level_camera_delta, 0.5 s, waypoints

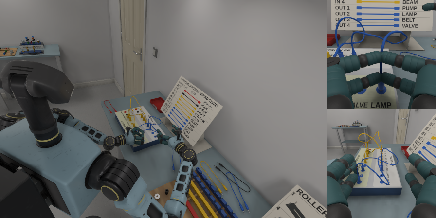R 77 663 718, -49 7 87, 87 0 50, 84, tips 19 -50 131, 19 50 131, -19 50 131, -19 -50 131. L -48 756 780, 87 6 50, 50 0 -87, 0, tips 19 5 109, 19 -6 109, -19 -7 109, -19 6 109. Base. Camera 862, 5 58 81, 100 -9 0

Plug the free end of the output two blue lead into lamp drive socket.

R500500500500500500501i500500501m500501500r500500500 L498515499499500501500t500486487i500520480m500519480r500481480 B500500500
